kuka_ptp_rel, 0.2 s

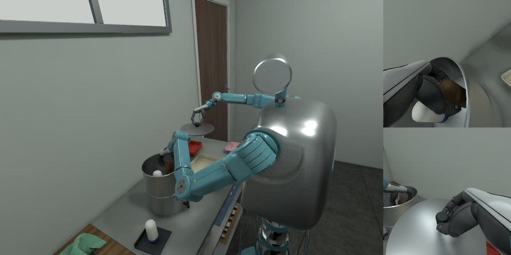R joints 78 50 -69 82 108 -50 9, 570 -177 371, -16 58 -80, 92 37 9, 22, tips 15 27 124, 21 67 125, 4 60 125. L joints 49 15 -43 92 11 -93 52, 565 129 233, 0 1 -100, -97 -23 0, 58, tips 15 -10 124, 21 -83 125, 4 -83 125. Torso joints 399. Base. Camera -117 722 851, 58 -71 -41, -79 -60 -9

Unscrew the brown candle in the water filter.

R: PTP_REL {A1 -0.02, A2 0.03, A3 0.02, A4 -0.01, A5 0.04, A6 -0.01, A7 -0.05}
R: GRIP(7.1)
L: PTP_REL {A1 0.48, A2 5.76, A3 1.14, A4 -0.13, A5 16.15, A6 11.47, A7 -22.13}
L: GRIP(54.5)
L: SET_thumb({thumb_x 0.1, thumb_y -2.9, thumb_z 0.0})
L: SET_index({index_x 0.0, index_y 2.9, index_z 0.0})
L: SET_middle({middle_x 0.0, middle_y 3.1, middle_z 0.1})
